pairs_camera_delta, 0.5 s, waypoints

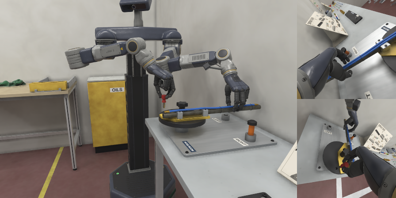R 66 -16 838, 2 97 25, 96 5 -26, 12, tips 15 33 124, 24 59 125, 5 62 125, -10 43 56, -22 42 51. L 359 35 832, 2 97 24, -22 -23 95, 29, tips 15 -24 124, 24 -68 125, 6 -67 125, -10 -40 66, -22 -40 59. Base. Camera 345, -1 -97 -24

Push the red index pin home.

R: position x=+1 y=+1 z=+0 grip=-11 thumb thumb_x=+3 thumb_y=+26 thumb_z=-11 index index_x=-3 index_y=-13 index_z=-5 middle middle_x=+0 middle_y=-14 middle_z=-7 ring ring_x=+0 ring_y=+0 ring_z=+0 little little_x=+1 little_y=-1 little_z=+1 | L: position x=-1 y=+1 z=+0 grip=-14 thumb thumb_x=+0 thumb_y=-7 thumb_z=+0 index index_x=+0 index_y=+8 index_z=+0 middle middle_x=+0 middle_y=+11 middle_z=+0 ring ring_x=+0 ring_y=+0 ring_z=+0 little little_x=+0 little_y=+0 little_z=-1 | base forward=+0 left=+0 turn_left=+0.0
